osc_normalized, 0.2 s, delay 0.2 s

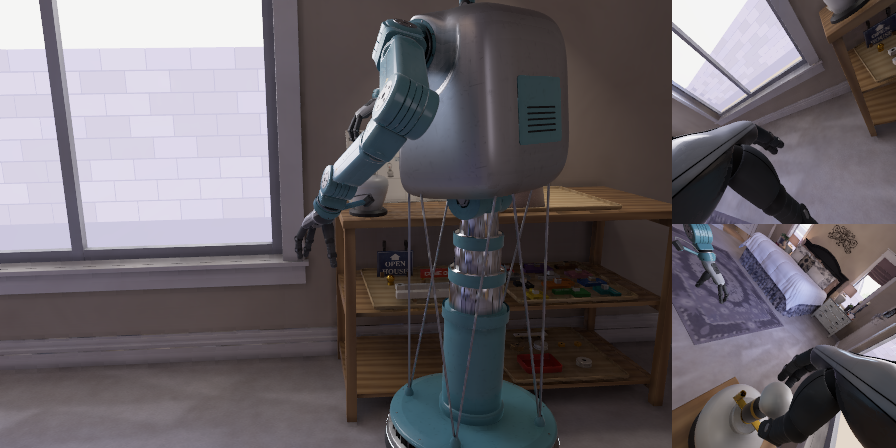R 497 -70 987, 0 -1 -100, 31 95 -1, 57, tips 15 10 125, 24 82 126, 6 82 126. L 191 375 740, 0 0 -100, -100 0 0, 96, tips 15 12 123, 21 -106 124, 4 -106 125. Base. Camera -783 1109 1097, 76 -62 -22, -63 -77 -2

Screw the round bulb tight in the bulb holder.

[0.000, 0.002, -0.002, 0.004, 0.002, 0.616, -0.20, 0.000, 0.000, 0.000, 0.000, 0.000, 0.000, 0.000, 0.000, 0.000, 0.000, 0.000, 0.000, 0.000, 0.000, 0.000, -1.00, 0.000, 0.000, 0.000, 0.000, 0.000, 0.000, 0.000, 0.000, 0.000, 0.000, 0.000, 0.000]
